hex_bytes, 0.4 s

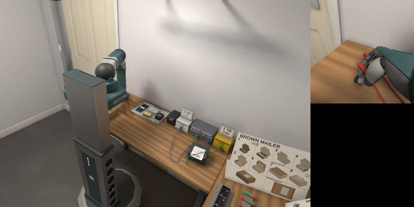R -259 1008 1605, -39 87 31, 62 0 79, 10, tips 18 29 107, 18 63 108, 6 44 74. Base. Camera 1005, 3 54 84, 100 -6 0

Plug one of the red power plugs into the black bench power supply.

80581480680F8007F7F727F78237FF8007BD7FC800800800800800800
